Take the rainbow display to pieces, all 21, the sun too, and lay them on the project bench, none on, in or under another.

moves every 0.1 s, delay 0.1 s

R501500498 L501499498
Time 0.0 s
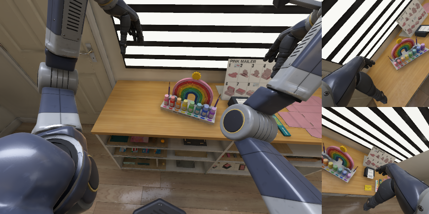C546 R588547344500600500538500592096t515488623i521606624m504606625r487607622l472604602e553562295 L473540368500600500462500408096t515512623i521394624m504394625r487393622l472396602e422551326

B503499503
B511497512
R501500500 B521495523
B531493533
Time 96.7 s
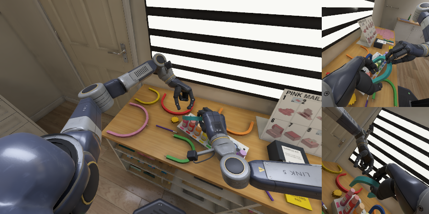C546 R542603332496571570497430571012t516535623i523562625m506562625r490543556l478542551e616557262 L527603350505571430401493486034t515478625i524429626m506429625r490460566l479461560e441575332

L500500498
hold
hold
L500507493498501500500
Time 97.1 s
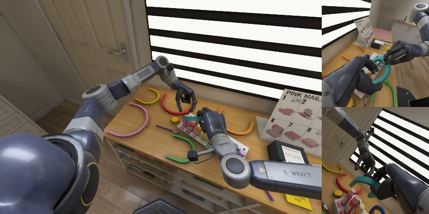C546 R541603332496571570496430571012t516535623i523562625m506562625r490543556l478542551e616557261 L528604348504571429401494488034t515478625i524429626m506429625r490460566l479461560e443576332

L501514486497502500500t500494500i500505500m500505500e500508498
L501518483497502500500t500486500i500512500m500512500e498510497
L500516485497502500500i500513500m500512500
L500509490t500495499i499503499m500503499l500500499
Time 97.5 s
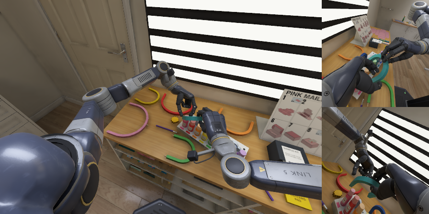C546 R541603332496571570496430571012t516535623i523562625m506562625r490543556l478542551e616557261 L529609344502568427401493491023t515472625i524434626m506434626r490460566l479461560e442579331

Lt501485494i498507497m500506496r500500498l500499498
Lt502476489i498511495m499510494r500500497l501500497
Lt504469485i498516494m499515493r500500497l501500497
Lt504467483i498518493m499516492r500500497l501500497
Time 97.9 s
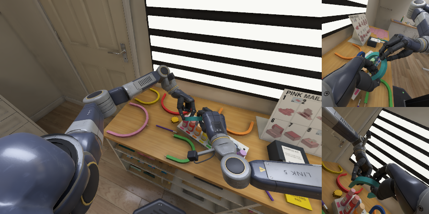C546 R541603332496571570496430571012t515535623i523562625m506562625r490543556l478542551e616557261 L529611342502567426401493492010t515464623i523439625m506439624r490460564l479461558e442581331

Lt504467483i497519493m499517492r500500497
Lt504466483r500500497l500500498
Lr500500497l500500498
Lt504467483i497518492l500500498
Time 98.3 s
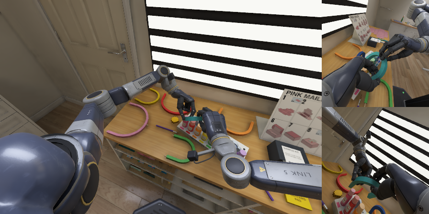C546 R541603332496571570496430571012t515535623i523562625m506562625r490543556l478542551e616557261 L529611342502567426401493492009t515464623i523440625m506440624r490460561l479461555e442581331

Lt504469485i498516493m499515493r500499497l500499498
Lt504471486i498515494m499514494
Ll500499499
Rt503521492i499488496m499490496 Lt503472487i497514494m500513493r499499499l500499499
R500499498t501507498i500496499m500496499 Lt503473488m500513494
R500498498t500499500i500501500m500501500 Li498514495r500499499l500499499
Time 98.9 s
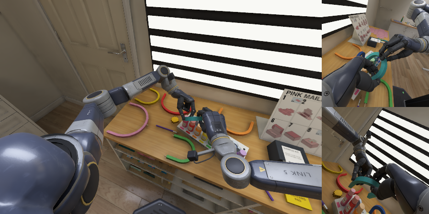C546 R541603332496571570496430571012t515535623i523562625m506563625r490543556l478542551e616557261 L529611342502567426401493492009t515464623i523440625m505440624r490459557l478459552e442581331

Rt500498500i499502500m500502500
R500498498t500498500i499503500m500503500
R500493492t500497500i500504500m500504500 Lm500513493r499498499
R500486486500501500500t500494500i500504500m500504500r500498502l500499502 L500500500
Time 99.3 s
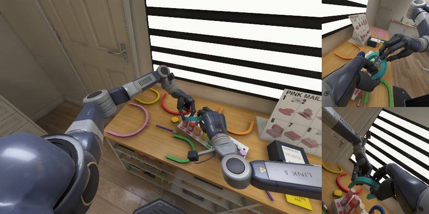C546 R542602332496571570496430571017t515532623i523565625m506565625r490543556l478542551e617557261 L529611342502567426401493492009t515464623i523440625m505440625r490458556l478458551e442581331

R501479481497504501500t500492501i501503500m500504500r500499504l500499503e501486496 L499502506501500500500
R503477480493507503500i501502500r500497505l501498506e498479498 L497502512502500500500t502474489m500513494
R511486490491509503500r500499506l500500504 L486498513505499500500
R519497504490510503500i500501500r500500504l500500502 L473494509508499500500
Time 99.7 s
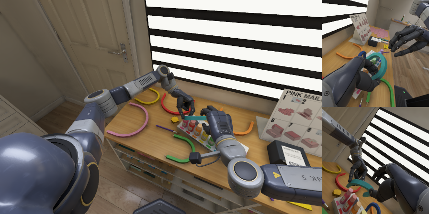C546 R543595325498574567502433574029t515525624i524569625m506570625r490541560l478540554e617551259 L528612345501568426401493492009t515464623i523440625m506440624r489457555l478458551e443580331

R522504513488511504500r500501503l500500502 L462494500512498501500
R521507516487512505500r500500502 L457495490515498501500t502475489i498513495e449495484
R522509518487513505500r500500502e497494503 L454497483516498501500e446496478
R524511521488513505500l501500501e497495505 L452498480515498501500m499512494e448499472
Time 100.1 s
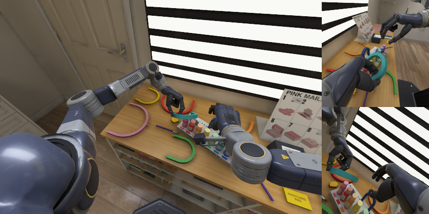C546 R552596329503585552518448583031t515523624i524570625m506570625r490541564l478540557e618547257 L513611346502579439401494488009t515464624i523440625m506440625r489457555l478458551e427578327

R527514524488513505500r500500501e497499506 L452500480514498501500e451501467
R529516526487513504500l500500501e496502507 L453504480514499501500e456503462
R528515525487513504500l500499501e494503510 L457511481515499501500t503474488i499514494m499513493e461507458
R526514523487513505500e493504513 L461519482515498501500e466511455
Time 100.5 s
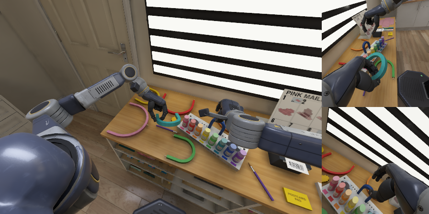C546 R563603339506594534538467586031t515523624i524570625m506570625r490541566l479540559e617546259 L493612338502591459401495484009t515464623i522440625m506440625r489457555l478458551e405579311

R522514520487513505500e491505515 L469530485515498501500e475517455
R521515517488513504500e490506516 L478540489515499501500t503472487m500514493e484522458
R521522517490511503500e490511516 L489546492514499501500t503471487i498515495e493524465
R520529517491509503500e490516516 L497548495512498501500t503471486i498515494m500515492
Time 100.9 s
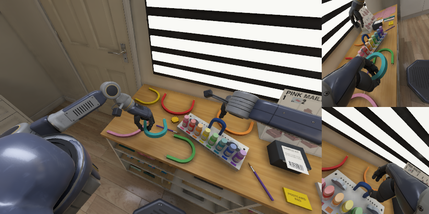C546 R573610348504599514556487582031t515523624i524570625m506570625r490540566l478539559e613549265 L479625333502598481402498480009t515464623i524440625m505440624r489457555l478458551e394586291

R513529511493507503500e492516512 L500546497511498501500
R505523503494506502500e492513511 L500543498510499501500t503472487i497514494m499514493
R501512499497504501500e494508508 L500537497507500501500
R499503498 L500532498
